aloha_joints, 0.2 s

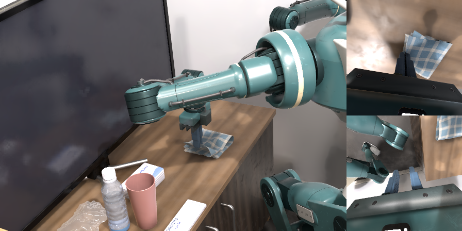R joints 90 -8 -83 107 92 -96 160, 249 112 695, 0 0 -100, 72 70 0, 26. L joints 51 85 -74 125 73 -74 85, 318 359 543, 1 0 -100, 69 -73 0, 2. Torso joints 92. Camera -954 711 1421, 84 -19 -51, -28 -95 -11
[0.888, 1.475, -1.284, 2.178, 1.279, -1.284, 1.492, 0.02, 1.566, -0.134, -1.451, 1.864, 1.599, -1.683, 2.800, 0.24, 0.092]

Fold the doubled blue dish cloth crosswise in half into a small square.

[0.888, 1.475, -1.283, 2.174, 1.289, -1.287, 1.486, 0.04, 1.566, -0.134, -1.451, 1.864, 1.599, -1.683, 2.800, 0.24, 0.092]
